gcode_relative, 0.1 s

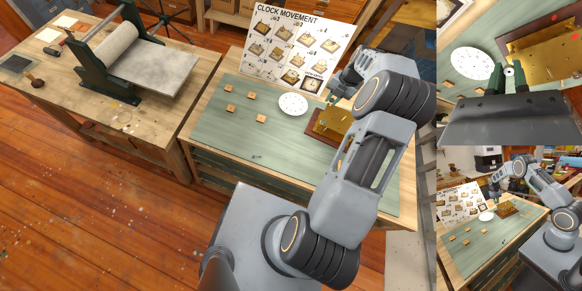R 641 -37 126, 0 0 -100, -34 -94 0, 19. Base. Camera -3 190 729, 40 17 -90, 39 -92 0

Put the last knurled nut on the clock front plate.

G91 G1 X-0.1 Y-1.2 Z0.0 A0.0 B0.0 C0.0 S0.4
